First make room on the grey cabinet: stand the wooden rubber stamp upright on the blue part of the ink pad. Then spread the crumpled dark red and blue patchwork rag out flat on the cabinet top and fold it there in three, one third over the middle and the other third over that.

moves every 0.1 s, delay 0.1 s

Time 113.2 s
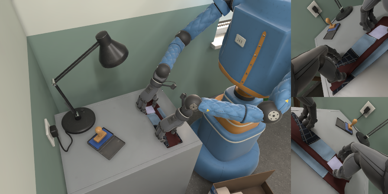C544 R507698440505600504418506444046t517517623i527581624m506579624r485577621e556640524 L528698398505600502596494528048t517483623i527418624m506420624r485423621e626649389

R504500503t500496500i500505500r500503500 L504500501499500500500i500495500r500496500
R503500503t500494500i501507500m500508500r499506500 L505500501t500506500i501494500m500492500r499494500
R503499502i500503500 L505500501500500501500i500497500
R503499502t500494500i500504500m500508500r499506500 L504500501t500506500i500496500m500493500r500495500
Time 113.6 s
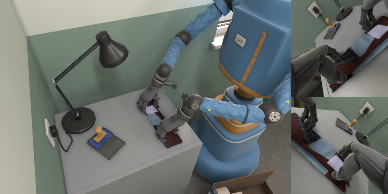C544 R508698441504600503418505443060t517511623i527589624m506587624r484582621e557641526 L529698398505600501596495528061t517489624i527410624m506413624r484417621e628650389

R504499502500500500500t500496500i500499500 L504500501m500495501
R504500502t500494500i500500501m500507500r499505500 L504500501t500506500i500496500m500493501r500495500
R504500502499500501500t500496500m500504501 L504500501
R503499502t500494500i500503500m500506501r500505500 L504500501500500500500t500506500m500493500r499494500
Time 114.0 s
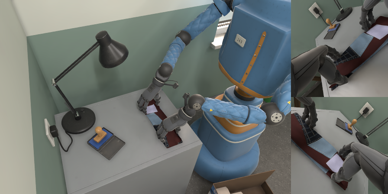C544 R509698442504600503418504444069t517506623i528591624m506593624r484588621e557642527 L530698399504600501596496528070t517494624i528407624m506408624r484412621e629651388

R503499502t500497500i500502500m500504501 L505501501i500501500m500494500
R504500502t500494500i500505500m500506500r499506500 L504501501500500501500t500505500i500499500m500493500r500495500
R504500502500500500500t500496500i500503500 L504500501
Rm500503500 Lr500498500
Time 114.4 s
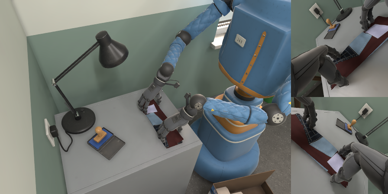C544 R510698442502600502417503444080t517500623i528594625m506599624r483594621e558642529 L532698399502600501596497528082t517501624i528405624m506401624r483406621e631651388

Rm500500501 Lm500499500
Rm500499501 Lm500501500
Rm500498500
Rm500497500 Lm500502500
R501500501m500497500 Lm500503500
Rm500497500 Lm500503501
Rm500496500 Lm500504501
R501498500m500496501 L501498500
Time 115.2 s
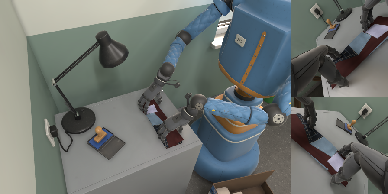C544 R511698443502600501417503444084t517497623i528596625m506599624r483597621e558643529 L532698399502600501596498528084t517503624i528404624m506400624r483404621e632652388

R501488500 L502488500m500504500
R502477501500500501500e492493504 L502477500499499500500m500503500
R504472503498503504500 L506472499498497504500m500501500
R508474507496505507500m500501499 L512474497497496508500m500499500
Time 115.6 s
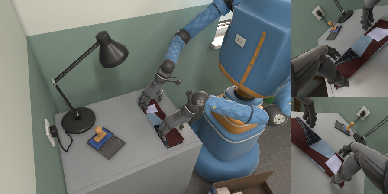C544 R511692443501600501417501444082t517497623i528596625m506595625r483597621e556641531 L533692399501600500596499529082t517503624i528404624m506405625r483404621e631651387

R511475509494507510500 L517476495496495511500
R512477509494508512500 L518476495496494513500
R512478509494508512500 L519477495496493513500
R511479509494507511500 L517479495496494511500
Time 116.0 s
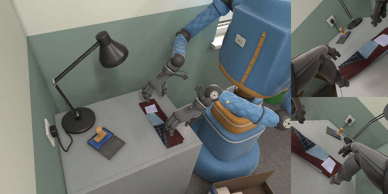C544 R514683446487599494413486453083t517497623i528596625m506596624r483597621e559644538 L538683397487599494592514535083t517503624i528404624m506404625r483404621e641655385

R507487505496505507500 L510487498497497507500
R503495502499502502500
R501499500 L501500500
hold
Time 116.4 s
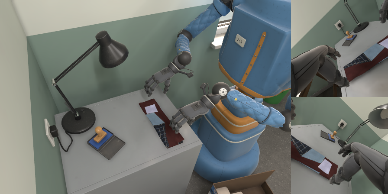C544 R517677448476597489412474461083t517497623i528596625m506596624r483597621e562646541 L543677396476596489588526540083t517503624i528404624m506404625r483404621e648657385

hold
hold
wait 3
R509489504500501500500t500495500i500505500m500505500r500505500 L511489500t500505500i500495500m500495500r500495500
R518479508500502500500t500492499m500509500r499508500e499497504 L521479499t500508499m500491500r499492500
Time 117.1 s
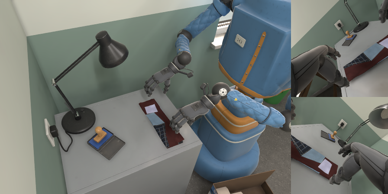C544 R517677448477597489412474460083t517497623i528596625m506596624r483597621e562646541 L543677395476597489588526540083t517503624i528404624m506404625r483404621e648657384

R521475509500502500500e498497504 L525476497r499492500
R520476508500502500500i500504499e499499502 L524476497i500496500
R520477508500502500500 L524477498
R519478508500502500500 L522477498e507495489
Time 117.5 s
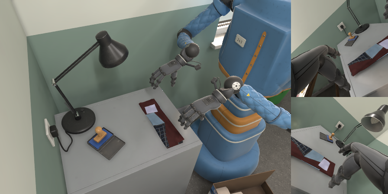C544 R526667452476597490411474463096t516489623i529603624m506605624r482604621e562646543 L554667395476596489588526539096t516510623i529397624m506395625r482395621e654656381

R512486506i500501500 L514486499
hold
hold
hold
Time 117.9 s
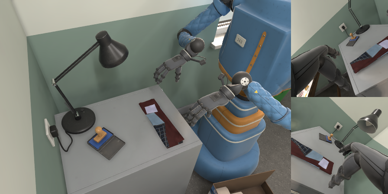C544 R530662454476597490410474465096t516489622i529605624m506605624r482605621e562646543 L558662394476597489588526540096t516510623i529396624m506395625r482395621e656655378

R501498500
hold
hold
hold
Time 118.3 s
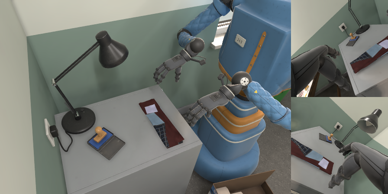C544 R530662454476597490410474465096t516489622i529604624m506605624r482605621e562646543 L558662394476597489588526540096t516510623i529396624m506395625r482395621e656655378

hold
hold
hold
hold
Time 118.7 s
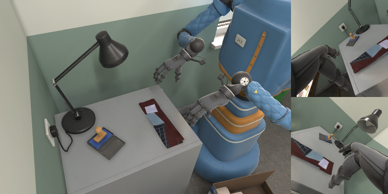C544 R530662454476597490410474465096t516489622i529604624m506605624r482605621e562646543 L558662394476597489588526540096t516510623i529396624m506395625r482395621e656655378

done
